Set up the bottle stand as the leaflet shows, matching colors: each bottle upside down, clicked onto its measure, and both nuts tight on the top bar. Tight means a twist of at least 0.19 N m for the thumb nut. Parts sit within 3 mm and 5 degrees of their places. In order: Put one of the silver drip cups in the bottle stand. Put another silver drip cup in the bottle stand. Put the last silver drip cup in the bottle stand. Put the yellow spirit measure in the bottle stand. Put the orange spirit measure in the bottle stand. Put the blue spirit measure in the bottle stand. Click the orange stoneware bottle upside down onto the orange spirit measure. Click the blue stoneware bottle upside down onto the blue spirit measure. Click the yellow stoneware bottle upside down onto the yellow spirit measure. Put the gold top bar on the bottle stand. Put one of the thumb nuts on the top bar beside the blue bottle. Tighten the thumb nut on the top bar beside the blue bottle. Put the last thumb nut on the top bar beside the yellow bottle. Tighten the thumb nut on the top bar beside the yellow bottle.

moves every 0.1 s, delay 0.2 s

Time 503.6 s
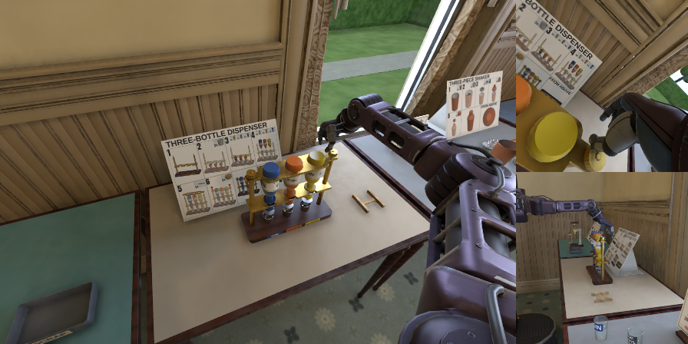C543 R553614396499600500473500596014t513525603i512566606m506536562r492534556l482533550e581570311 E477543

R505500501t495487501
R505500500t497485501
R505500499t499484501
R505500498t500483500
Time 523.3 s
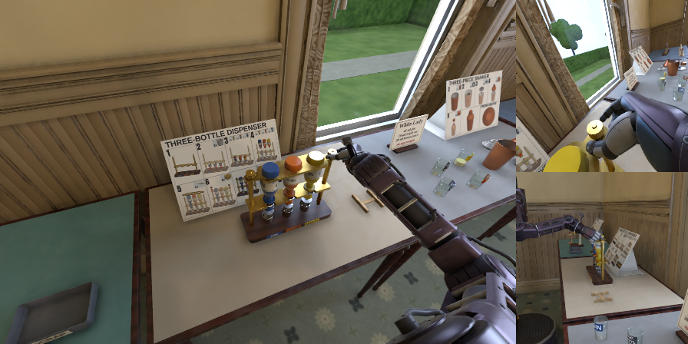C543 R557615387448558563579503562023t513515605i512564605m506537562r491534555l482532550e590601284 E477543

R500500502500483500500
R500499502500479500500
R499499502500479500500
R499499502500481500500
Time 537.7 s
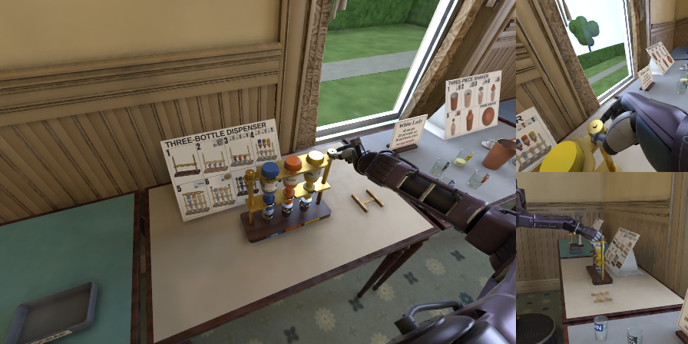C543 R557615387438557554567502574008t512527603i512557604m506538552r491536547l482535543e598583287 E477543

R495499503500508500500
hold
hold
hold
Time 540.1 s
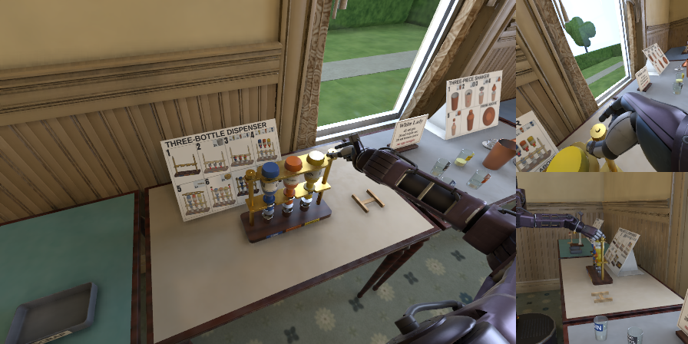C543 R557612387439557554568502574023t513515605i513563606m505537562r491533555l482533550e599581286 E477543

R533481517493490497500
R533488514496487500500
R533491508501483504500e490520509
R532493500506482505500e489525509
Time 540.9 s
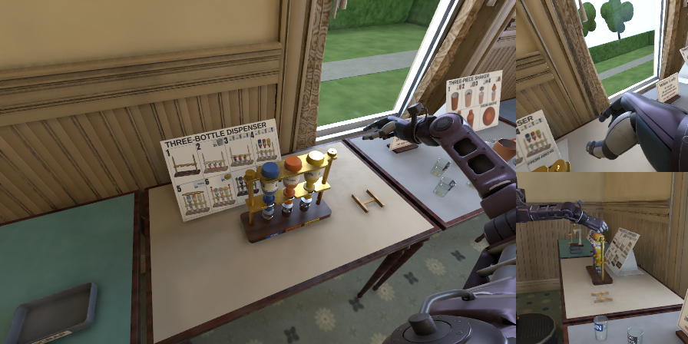C543 R581600392424559527537505593023t513515605i513563606m505537562r491534555l482533550e596577292 E477543

hold
hold
hold
hold
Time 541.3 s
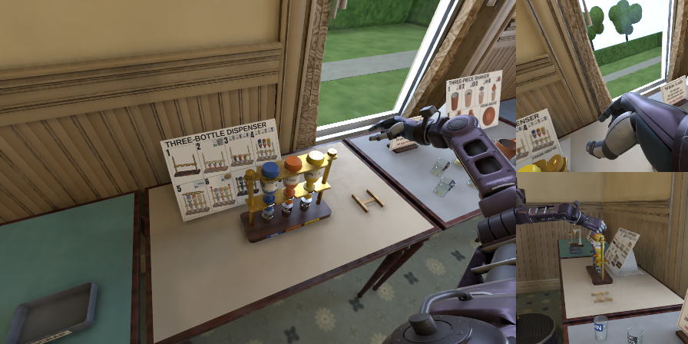C543 R583599391422557525532503595023t513515605i513563606m505537562r491534555l482533550e595579293 E477543

hold
hold
hold
hold
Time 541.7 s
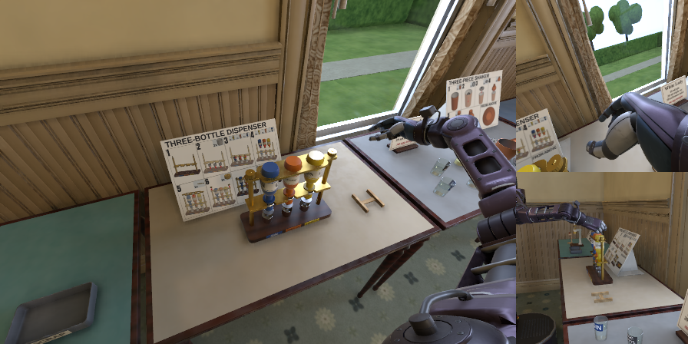C543 R583599391422557525532503595023t513515605i513563606m505537562r491534555l482533550e595579293 E477543

hold
hold
hold
hold
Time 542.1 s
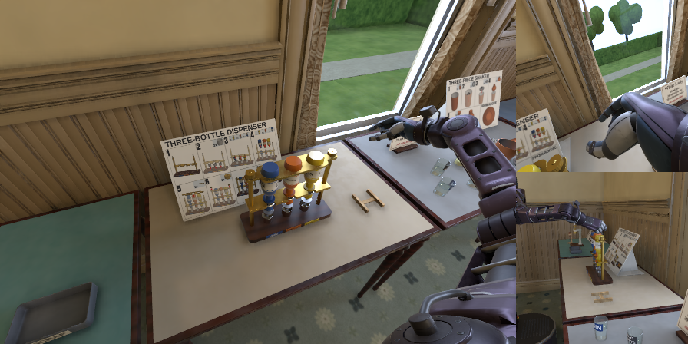C543 R583599391422557525532503595023t513515605i513563606m505537562r491534555l482533550e595578293 E477543

done
